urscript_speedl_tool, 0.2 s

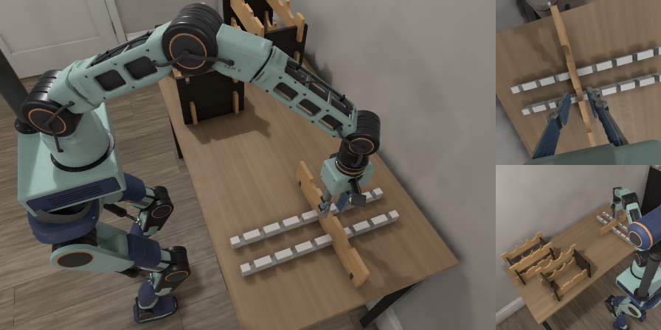R 222 783 455, 0 100 0, -94 0 -35, 38. Base. Camera 1642, 1 80 60, 100 -1 0

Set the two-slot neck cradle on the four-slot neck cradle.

speedl(in_tool([-0.006, -0.006, 0.118, 0.00, 0.00, 0.00]), a=5)
rq_move(184)
set_base([0.000, 0.000, 0.00])
